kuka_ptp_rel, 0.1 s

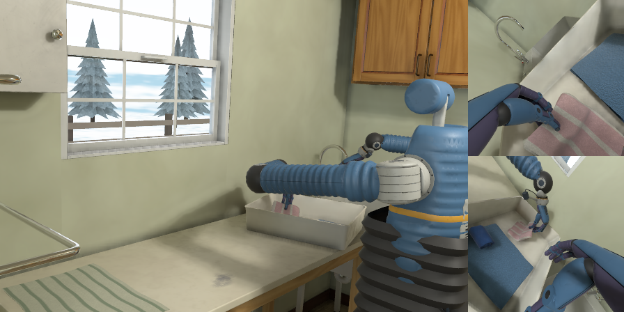R joints 79 89 -74 133 74 -62 33, 522 -427 249, 0 0 -100, 97 26 0, 116, tips 15 -27 139, 23 111 142, 6 111 142, -11 112 138. L joints 81 7 -90 72 89 -50 -11, 769 -255 96, 0 1 -100, -26 96 1, 6, tips 17 -33 144, 23 -55 142, 6 -52 141, -11 -49 137. Torso joints 452. Camera -521 1585 703, 66 -73 -16, -73 -68 5

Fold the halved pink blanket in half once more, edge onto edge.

R: PTP_REL {A1 0.04, A2 -0.01, A3 0.04, A4 0.00, A5 0.05, A6 -0.06, A7 -0.01}
L: PTP_REL {A1 -0.51, A2 -0.98, A3 -0.13, A4 -1.42, A5 -0.04, A6 0.35, A7 -0.56}
L: GRIP(0.0)
